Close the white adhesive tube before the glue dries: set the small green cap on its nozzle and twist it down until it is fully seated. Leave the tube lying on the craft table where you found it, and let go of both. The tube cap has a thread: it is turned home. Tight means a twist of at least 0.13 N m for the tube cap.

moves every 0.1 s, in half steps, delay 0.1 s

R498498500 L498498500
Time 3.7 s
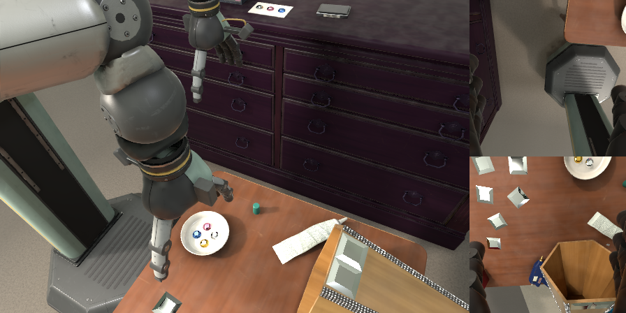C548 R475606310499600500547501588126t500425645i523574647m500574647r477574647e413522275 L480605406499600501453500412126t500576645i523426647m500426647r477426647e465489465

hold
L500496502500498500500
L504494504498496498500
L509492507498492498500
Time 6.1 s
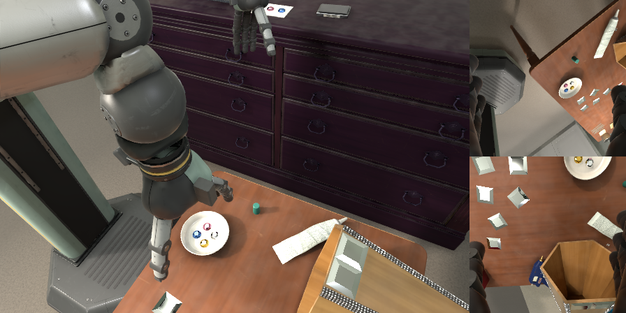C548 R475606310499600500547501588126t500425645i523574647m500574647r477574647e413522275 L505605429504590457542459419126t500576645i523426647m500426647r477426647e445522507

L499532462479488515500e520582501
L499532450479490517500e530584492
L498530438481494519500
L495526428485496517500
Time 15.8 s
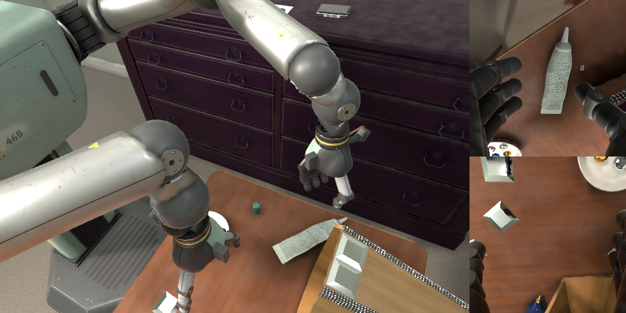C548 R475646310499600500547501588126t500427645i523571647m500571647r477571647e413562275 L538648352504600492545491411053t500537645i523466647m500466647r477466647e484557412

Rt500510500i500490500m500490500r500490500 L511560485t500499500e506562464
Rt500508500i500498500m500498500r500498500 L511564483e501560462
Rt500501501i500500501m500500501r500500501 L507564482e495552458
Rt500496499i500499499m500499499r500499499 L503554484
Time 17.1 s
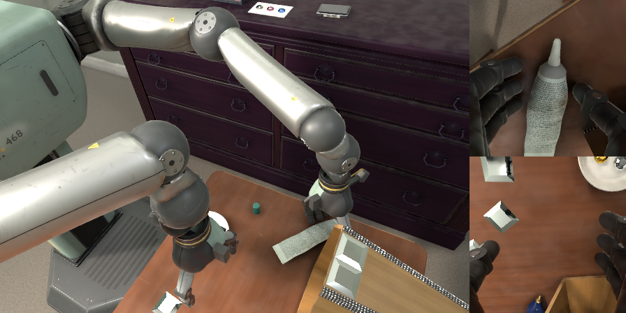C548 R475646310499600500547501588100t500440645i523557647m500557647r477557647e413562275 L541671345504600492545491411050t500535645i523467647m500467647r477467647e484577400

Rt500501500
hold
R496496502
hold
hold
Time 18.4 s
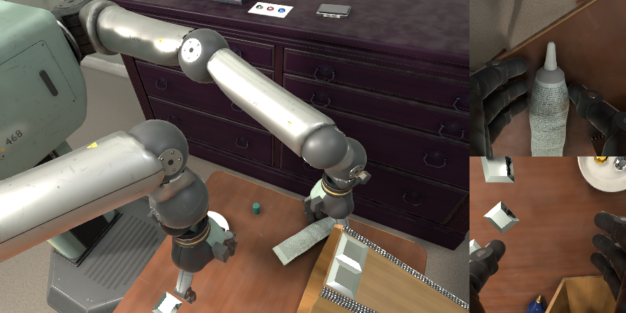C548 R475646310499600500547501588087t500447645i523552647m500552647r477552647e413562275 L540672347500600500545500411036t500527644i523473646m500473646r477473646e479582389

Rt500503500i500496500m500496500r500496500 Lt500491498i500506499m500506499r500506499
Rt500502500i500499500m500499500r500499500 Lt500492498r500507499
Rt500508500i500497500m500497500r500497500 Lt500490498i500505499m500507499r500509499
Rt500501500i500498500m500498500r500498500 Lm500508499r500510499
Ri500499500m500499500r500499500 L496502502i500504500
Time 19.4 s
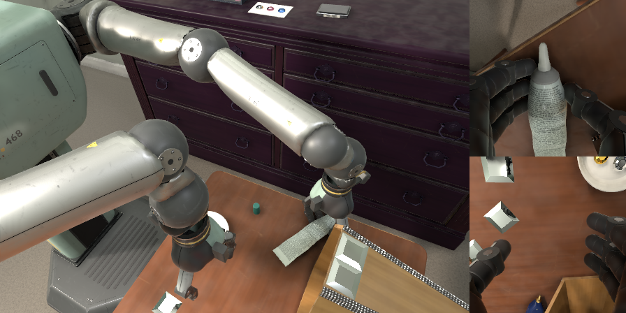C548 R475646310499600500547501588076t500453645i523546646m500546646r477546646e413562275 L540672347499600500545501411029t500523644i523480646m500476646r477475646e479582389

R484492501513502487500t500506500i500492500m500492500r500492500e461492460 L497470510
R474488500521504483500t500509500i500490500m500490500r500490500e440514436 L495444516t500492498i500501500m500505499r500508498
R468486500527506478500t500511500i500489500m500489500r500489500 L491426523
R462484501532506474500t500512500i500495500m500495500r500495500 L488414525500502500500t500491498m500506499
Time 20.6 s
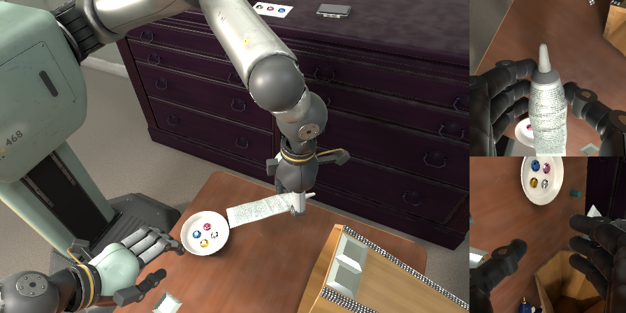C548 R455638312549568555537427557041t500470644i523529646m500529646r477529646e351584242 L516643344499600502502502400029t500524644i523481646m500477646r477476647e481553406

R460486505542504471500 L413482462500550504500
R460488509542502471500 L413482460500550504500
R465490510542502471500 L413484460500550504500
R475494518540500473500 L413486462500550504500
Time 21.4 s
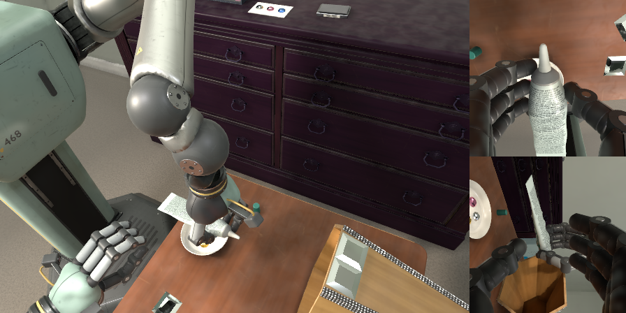C548 R445632319567505574503400504043t500469645i523529647m500529647r477529647e328595246 L480636326497600504434501425029t500524644i523481646m500477646r477476647e471543395

R516508527 L475494490500514502500
R509502513 L486496497
hold
R498500502500500500500 L500498504500500502500
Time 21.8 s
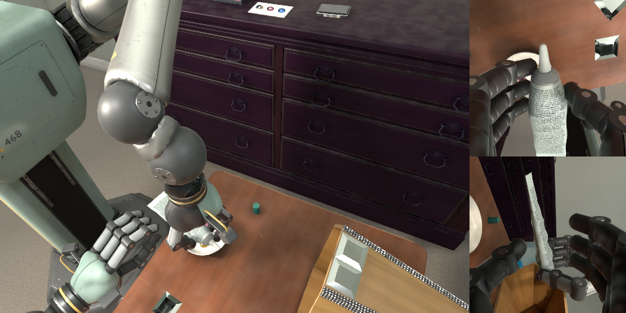C548 R449634324567500574500400500043t500469645i523529647m500529647r477529647e335599245 L473635323496600505425500434029t500524644i523481646m500477646r477476647e469542392

R498500502
hold
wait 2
R500498504
L502498504
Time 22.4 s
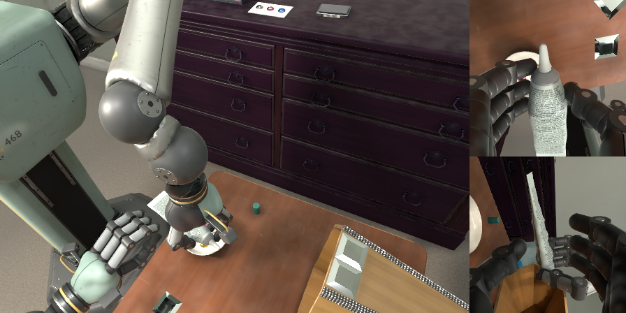C548 R448634324567500574500400500043t500469645i523529647m500529647r477529647e335599245 L473635324495600505425500434029t500524644i523481646m500477646r477476647e469542392

hold
hold
hold
R507500512t500501499i500499499m500499499r500499499
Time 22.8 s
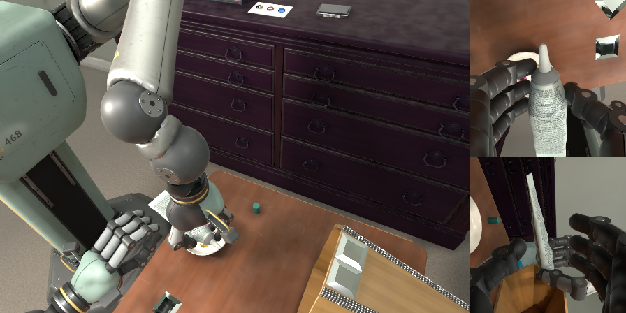C548 R449634325567500574500400500043t500469645i523529647m500529647r477529647e335600245 L474635324495600505425500434029t500524644i523481646m500477646r477476647e469542392

R516502523500500498500t500505499i500497499m500497499r500497499 L498498502
R522502531498500498500t500502500i500498500m500498500r500498500
R526502532498500498500t500502500i500499500m500499500r500499500
R526502534498500496500t500506499i500496500m500496500r500496500
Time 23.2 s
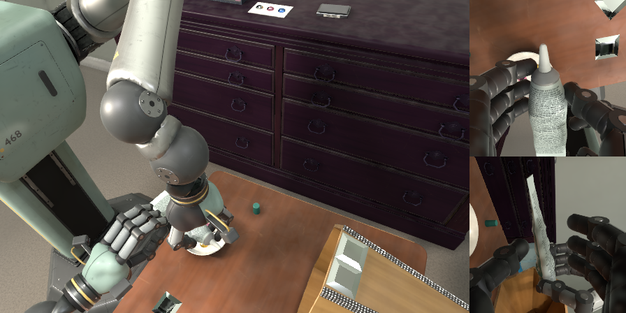C548 R452635329567500574499400501038t500472645i523527647m500527647r477527647e340602245 L474635324495600505425500434029t500524644i523481646m500477646r477476647e469542392

R524504532t500502500i500497500m500497500r500497500
R518502525t500504500i500495500m500495500r500495500
R511500517t500500501i500499500m500499500r500499500
R505500510498500500500t500504499i500498499m500498499r500498499
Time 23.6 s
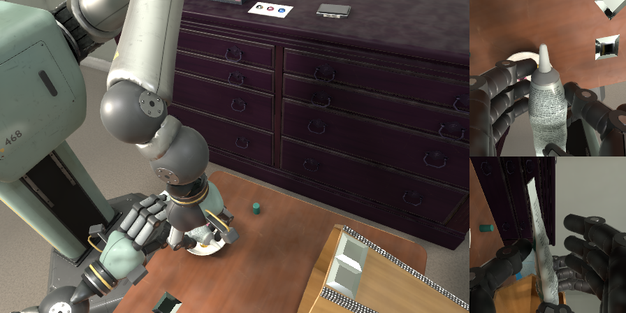C548 R457636335567499575497400501031t500475645i523524647m500524647r477524647e347606246 L474635324495600505425500434029t500524644i523481646m500477646r477476647e469542392

Rt500502500i500498500m500498500r500498500
Rt500503499
Rt500506499i500497500m500497500r500497500
Rt500501500i500499500m500499500r500499500
Rt500503501i500496500m500496500r500496500
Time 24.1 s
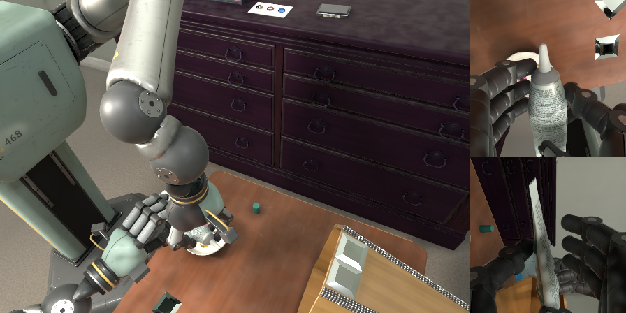C548 R458636336567500575497400502026t500478644i523521646m500521646r477521646e348606246 L474635324495600505425500434029t500524644i523481646m500477646r477476647e469542392

Rt500498501i500496500m500496500r500496500
Ri500496500m500496500r500496500
Rt500498500i500496500m500496500r500496500
Ri500496500m500496500r500496500
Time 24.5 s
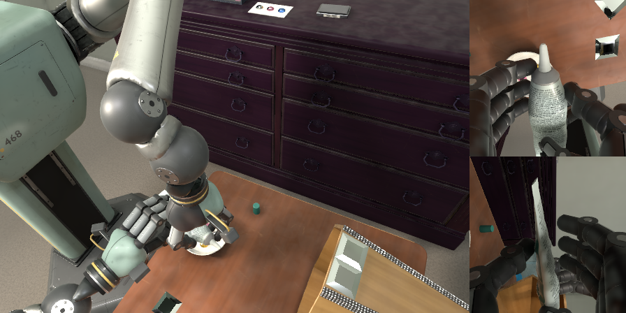C548 R458636336567500575498400502022t500478645i523518646m500518646r477518646e348606246 L474635324495600505425500434029t500524644i523481646m500477646r477476647e469542392

Ri500496500m500496500r500496500
Ri500496500m500496500r500496500
Ri500496500m500496500r500496500
Ri500496500m500496500r500496500
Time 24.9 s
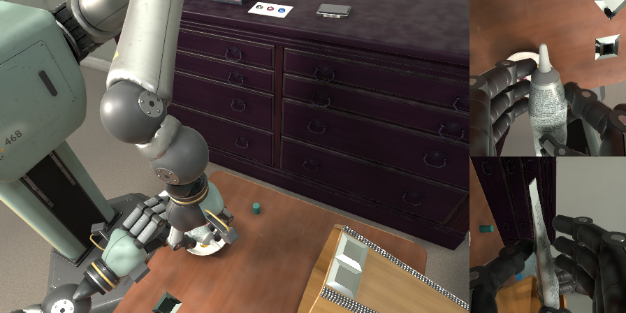C548 R458636336567500575497400502019t500477645i523513646m500513646r477513646e348606246 L474635324495600505425500434029t500524644i523481646m500477646r477476647e469542392

Ri500495500m500495500r500495500
Ri500495500m500495500r500495500
Ri500495500m500495500r500501500
Rt500501500i500500499m500500499r500499500
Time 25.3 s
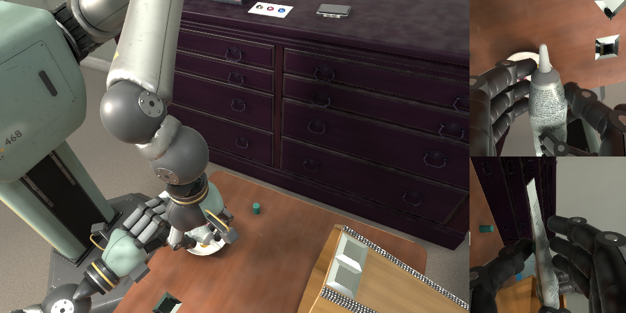C548 R458636336567500575497400502014t500477645i523508647m500508647r477510647e348606246 L474635324495600505425500434029t500524644i523481646m500477646r477476647e469542392

Rt500506498i500499499m500499499r500497498
Rt500511497i500498498m500497498r500494498
Rt500512496i500496498m500495498r500493497
Rm500494498
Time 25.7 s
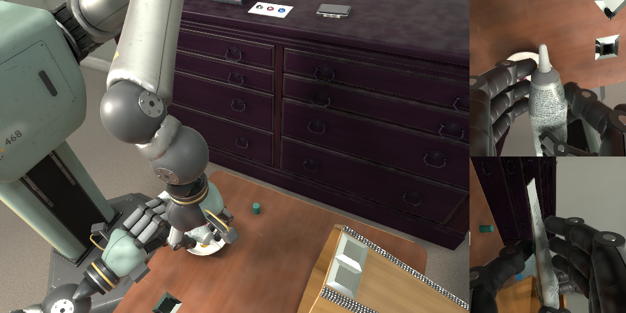C548 R458636336567500575497400502012t500478644i523506645m500508646r477510647e348606246 L474635324495600505425500434029t500524644i523481646m500477646r477476647e469542392

Ri500496499r500492497
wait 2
Lt500490498i500498501m500505499r500504499
Lt500505504i500482505m500492504r500488503
R500498502 Lt500528506i500451502m500473504r500458502
Lt500543503i500429488m500458502r500433489
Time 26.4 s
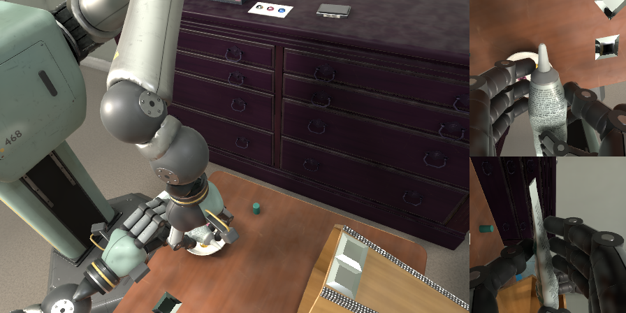C548 R458636336567500575497400502011t500479644i523505646m500508646r477509647e348606246 L474635324495600505425500434031t500524645i523477648m500475648r477474648e469542392

Lt500545498m500462498r500442485
Lt500532495m500474496r500466485
Lt500517496i500487491m500486496r500487491
Lt500509497i500488491r500489491
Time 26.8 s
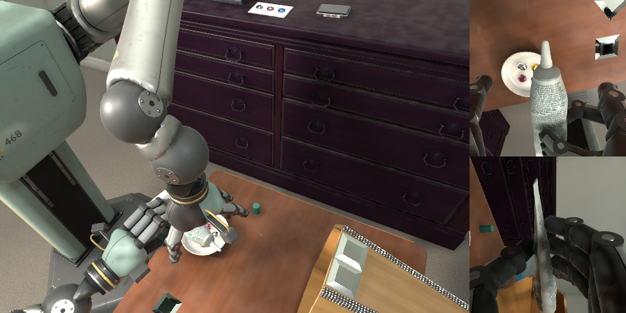C548 R458636336567500575498400502011t500479644i523506646m500507646r477509646e348606246 L474635324495600505425500434116t500567648i523409638m500433649r477409638e469542392

Lt500506498
L498492502498500498500t500499498m500503499r500493495
L498478502t500494499m500507499
L503464508498494498500t500490499m500509499e491476509
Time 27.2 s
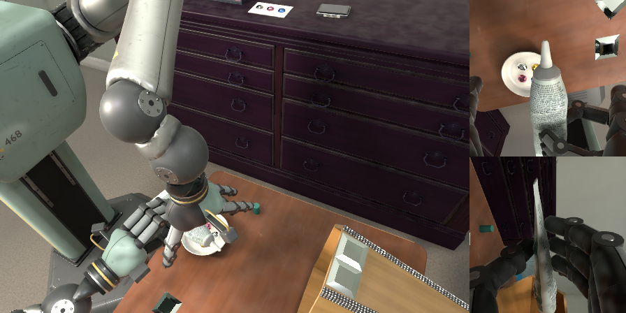C548 R458636336567500575498400502011t500479644i523506646m500507646r477509646e348606246 L474635324496600505425500434126t500575646i523397629m500427647r477398630e469542393

L507456514498486496500t500490499m500510500e487464519
L511458521498476496500t500491499m500510500e492468527
L516468527498466496500t500492500m500511500
Ri500495498r500494498 L520482533498458498500t500493500m500511500
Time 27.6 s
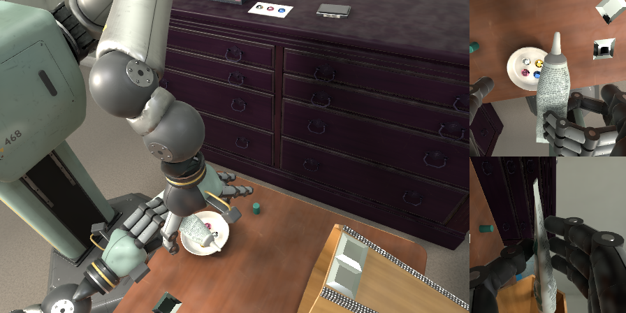C548 R458636336567500575498400502011t500479644i523506646m500507646r477509646e348606246 L475627326498600503432501427106t500563645i523397629m500439647r477397629e467535397

L522496537498454498500t500493500m500511500e514496533
L527504538500450498500t500493500m500511500e510494531
R498498502500500498500 L527504538500448498500t500493500m500512500e516504531
L525506540500450498500t500492500m500512500e520512531
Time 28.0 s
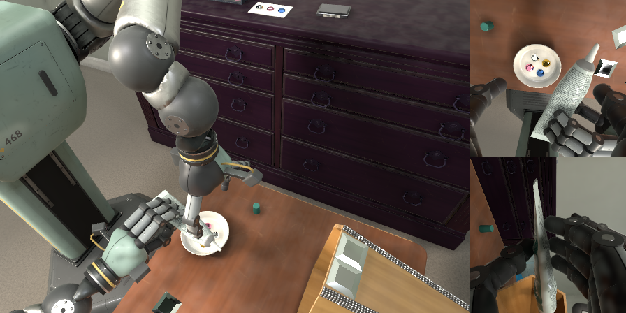C548 R458636336567500575498400502011t500479644i523506646m500507646r477509647e348606246 L481625333499600501462501408085t500556645i523397629m500452646r477397629e470534405

L525508538498450498500t500491500m500512500e520514533
R500498504496500496500 L525508538498450500500t500491500m500512500
R498498502491500491500e506494498 L527508540498450500500t500491500m500511500e512504531
R498498502483500481500 L527514538500450498500t500491500m500505500e508500528
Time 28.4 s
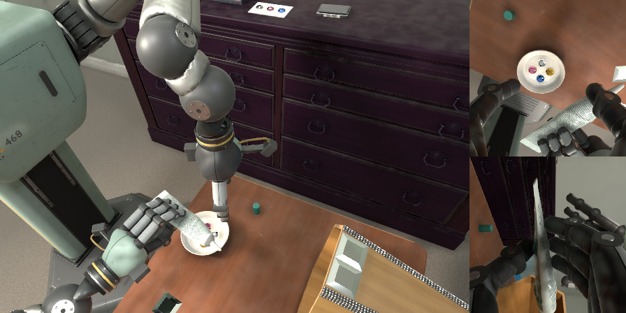C548 R458636336567500575496400503011t500479644i523506646m500507646r477509647e348607246 L487627341499600500500500400063t500547645i523397629m500466647r477397629e475537413

R500498502474500472500 L525520538500450498500t500491500m500504500e514512527
R500498502470500466500 L527530540498450500500t500490500e520524531
R500498502465500460500 L527542540498452500500t500489500e524532528
R498498502463502458500 L527552538500454500500t500499500m500502500
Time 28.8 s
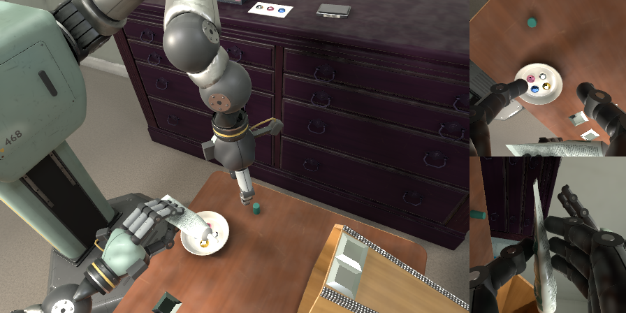C548 R458636336566500575477405520011t500479644i523506646m500507646r477509647e349605245 L492632350500600500538500408047t500538645i523397629m500473647r477397629e478539421

R498498502463502456500 L524556536500458500500t500495499i500502501m500510498r500502501
R498498502461500456500 L520554531500466498500i500501500m500501500r500501500
R500498502461500458500 L516546523500474498500t500497499m500501500
R498498502463500458500 L511536517500482500500t500493499i500501501m500505499r500501501
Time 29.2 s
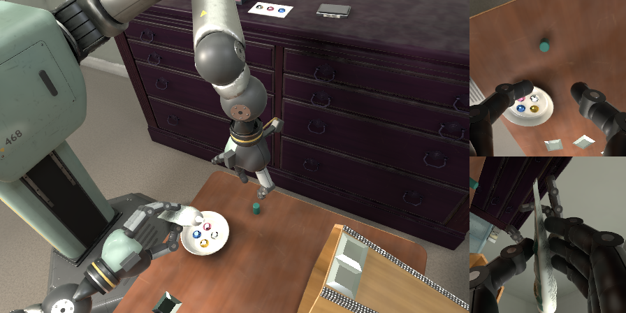C548 R458636336567499575449427545011t500479644i523506646m500507646r477509647e349605245 L498644357500600500565500424035t500532645i523399630m500479646r477399630e483547426

R498500502463500456500i500494497 L507526514500486500500t500497500i500499500m500497500r500499500
R500498500463500458500e508492497 L505514508500492500500
R498498500461502458500 L500504504i500499499r500499499
R498498502465502460500 Lm500497501
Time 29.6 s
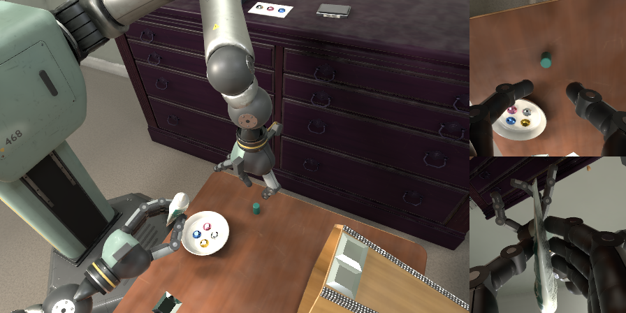C548 R458636336566500575431462561011t500479644i523505645m500507646r477509647e350604245 L500650360500600500573500432033t500528644i523398629m500477646r477398629e485551427

R498498502472500468500
R500498502478500475500 Li500497497r500497497
R500498502485500483500
R498498502491500491500 Li500496496r500496496
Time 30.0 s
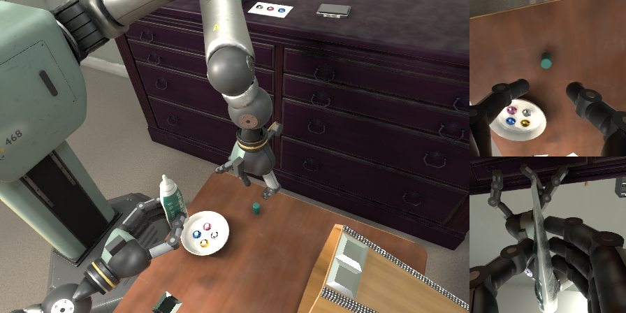C548 R458636336567499575426495567011t500479644i523505645m500507646r477509647e350604245 L500650360500600500573500432036t500528645i523401632m500474647r477401632e485551428

Li500496496r500496496
hold
hold
L498516502t500498500i500497497m500502500r500497497
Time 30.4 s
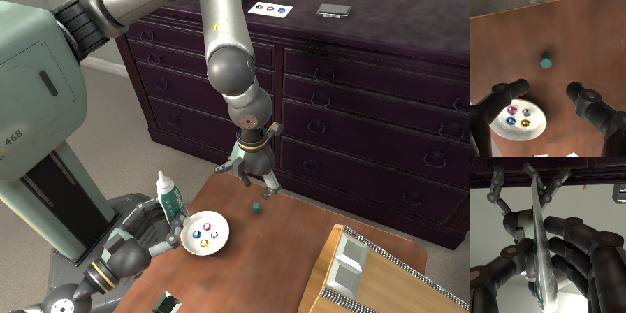C548 R458636336567500575425500567011t500479644i523505645m500507646r477509647e350604245 L500650360500600500573500432036t500528645i523400632m500474647r477400632e485551428

L498536502t500497500i500498498m500506499r500498498
L498554502t500499500i500497497m500502500r500497497
L498560502t500499500i500497497m500503499
L498554502i500498498m500499500r500498498
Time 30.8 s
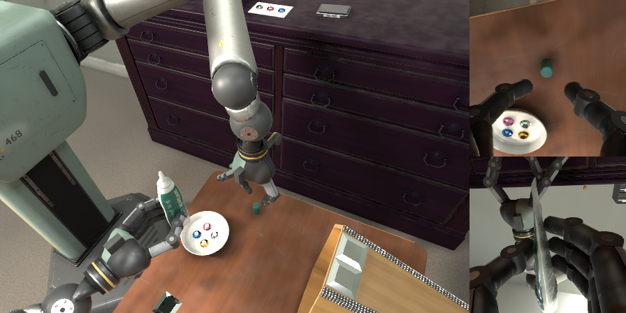C548 R458636336567500575425500567011t500479644i523505645m500507646r477509647e350604245 L500659360500600500573500432031t500526645i523401632m500477646r477401632e486555426

L498544502
L498532502e503516492
L500524502e502510494
L500512500i500497498r500495495
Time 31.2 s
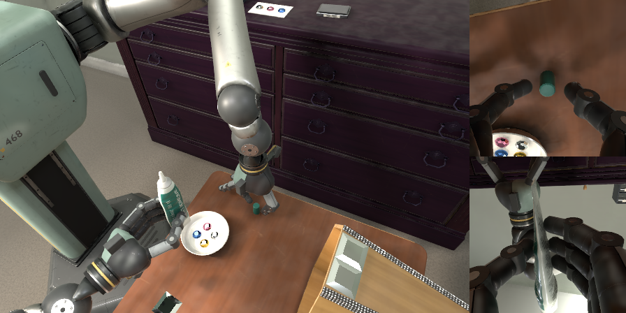C548 R458636336567500575425500567011t500479644i523505645m500507646r477509647e350604245 L500669360500600500573500432031t500526645i523402633m500477646r477403634e488561425

Li500495496
L498498502i500496496
Li500497497
Lt500499500m500501500
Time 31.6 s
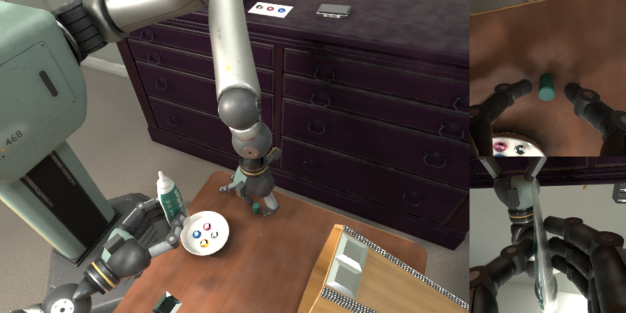C548 R458636336567500575425500567011t500479644i523505645m500507646r477509647e350604245 L500670360500600500573500432031t500526645i523400631m500477646r477402633e488562424

Lt500496500m500504500
hold
Lt500496500m500504500
Lt500496500m500504500
Lt500496500m500504500
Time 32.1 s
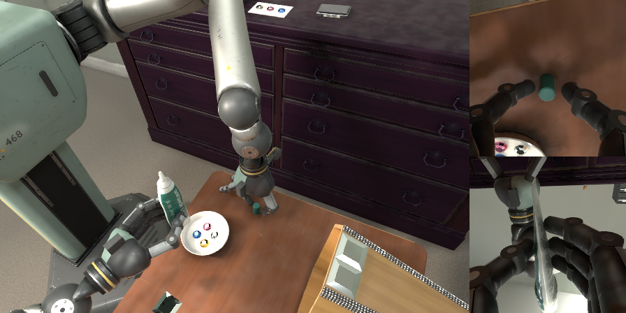C548 R458636336567500575425500567011t500479644i523505645m500507646r477509647e350604245 L500670360500600500573500432025t500523644i523401632m500480646r477402633e488562424

Lt500496500m500504500
Lt500496500m500504500
Lt500496500m500504500
Lt500496500m500501500
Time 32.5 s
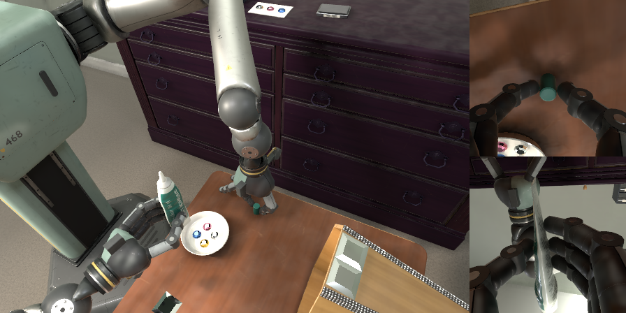C548 R458636336567500575425500567011t500479644i523505645m500507646r477509647e350604245 L500670360500600500573500432016t500519644i523401632m500484646r477402633e488562424

Lt500499499i500497498m500504498r500496496
Lt500496499i500501500m500508497r500499499
Li500504503r500502502
Li500506505r500503503
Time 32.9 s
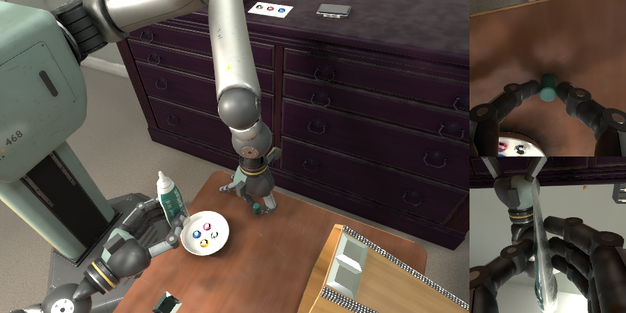C548 R458636336567500575425500567011t500479644i523505645m500507646r477509647e350604245 L500670360500600500573500432014t500518645i523400632m500485646r477403634e488562424

Lt500495498i500506505m500507498r500503502
Li500506505r500503502
Li500505504r500502501
L498496500
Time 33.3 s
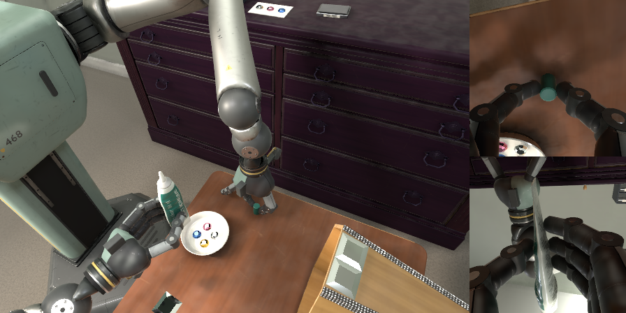C548 R458636336567500575425500567011t500479644i523505645m500507646r477509647e350604245 L500670360500600500573500432013t500517645i523407637m500486646r477409639e488562424

L498480502i500501500m500508497
L498460502498498500500
L498438500498488500500
L496420500500476500500i500504502
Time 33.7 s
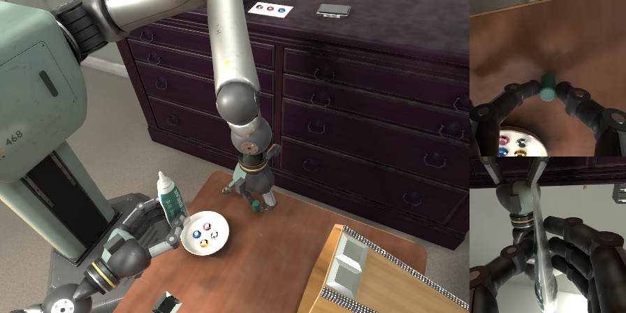C548 R458636336567500575425500567011t500479644i523505645m500507646r477509647e350604245 L500666360500600500574500432013t500517644i523410639m500486646r477413641e487560426

L492414499500460500500i500506504
L490416497500446500500
L490418497500438502500i500505503e482454501
L490422497500438502500i500502501e478446497
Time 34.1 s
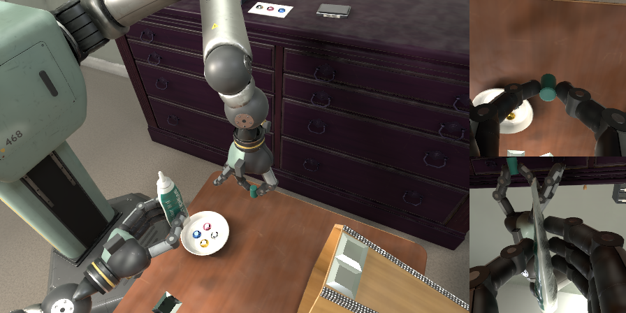C548 R458636336567499575425500567011t500479644i523505645m500507646r477509647e350604245 L498648359501600499590499457013t500517644i523414641m500486646r477413641e485552429

L490422497500438500500e476446496
L488424497500438500500e472448496
L490424497500438502500i500501500e468444494
L490422497498438502500e468450496
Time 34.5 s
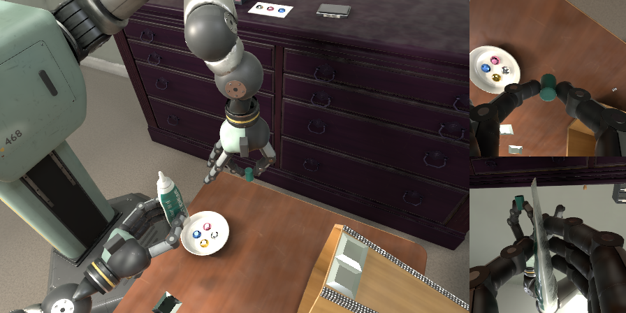C548 R458636336567500575425500567011t500479644i523505645m500507646r477509647e350604245 L496631358501600499600499503013t500517644i523416643m500486646r477413641e479540429

L490420497498438500500e466450494
Rt500509498r500493497 L488422497500438500500e461450491
L488424497500440502500e461452489
L488426497500438502500e457452487
